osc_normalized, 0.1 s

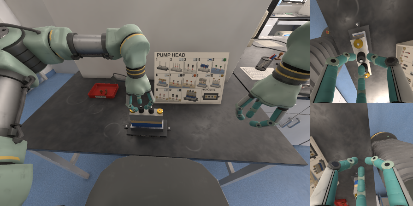R 346 -290 1039, 0 0 -100, -77 64 0, 21, tips 0 -18 147, 16 10 146, -16 9 147. L 427 80 990, 0 0 -100, 95 30 0, 31, tips 0 24 146, 20 -12 146, -20 -12 146. Base. Head 3 45. Camera 107 3 1332, 70 4 -71, 5 -100 0

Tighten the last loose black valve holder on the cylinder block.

[0.000, 0.000, 0.000, 0.000, 0.000, 0.000, 0.71, 0.000, 0.000, 0.000, 0.000, 0.000, 0.000, 0.000, 0.000, 0.000, 0.000, 0.002, -0.004, 0.000, 0.000, 0.325, 0.57, 0.000, 0.000, 0.000, 0.000, 0.000, 0.000, 0.000, 0.000, 0.000, 0.000, 0.000, 0.000, 0.000, 0.000]
